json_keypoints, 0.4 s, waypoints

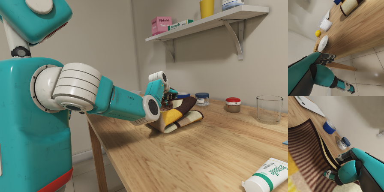R 536 -251 66, 24 5 -97, 84 -50 18, 8, tips 12 10 82, 14 28 81, 3 27 82, -8 28 80, -17 30 72. L 364 152 53, 0 0 -100, -98 18 0, 63, tips 10 7 81, 14 -70 82, 3 -70 83, -8 -70 80, -19 -69 67. Camera -223 -391 265, 92 33 -20, 31 -95 -9
{"right": {"points": [506.9, -257.0, 182.5, 524.2, -243.8, 63.7, 547.7, -257.8, 68.8], "thumb": [11.5, 10.2, 82.2], "index": [14.2, 28.5, 81.0], "middle": [3.1, 27.2, 82.0], "ring": [-8.5, 28.5, 80.4], "little": [-17.5, 30.2, 72.2]}, "left": {"points": [363.3, 151.5, 173.4, 322.5, 159.2, 53.3, 404.6, 144.4, 53.5], "thumb": [10.3, 7.4, 81.4], "index": [14.0, -70.1, 81.9], "middle": [2.5, -70.2, 82.5], "ring": [-8.3, -70.3, 80.4], "little": [-18.6, -68.7, 67.4]}}

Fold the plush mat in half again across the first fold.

{"right": {"points": [527.2, -276.8, 158.9, 548.0, -265.8, 40.8, 565.2, -276.1, 44.6], "thumb": [11.4, 27.9, 78.7], "index": [12.3, 20.9, 77.3], "middle": [3.7, 24.0, 80.6], "ring": [-8.2, 28.9, 80.3], "little": [-17.9, 31.0, 72.2]}, "left": {"points": [363.3, 151.7, 173.2, 322.5, 159.4, 53.2, 404.5, 144.5, 53.3], "thumb": [10.4, 7.4, 81.5], "index": [14.1, -70.9, 82.0], "middle": [2.6, -70.1, 82.1], "ring": [-8.2, -70.5, 80.4], "little": [-18.5, -68.4, 67.4]}}
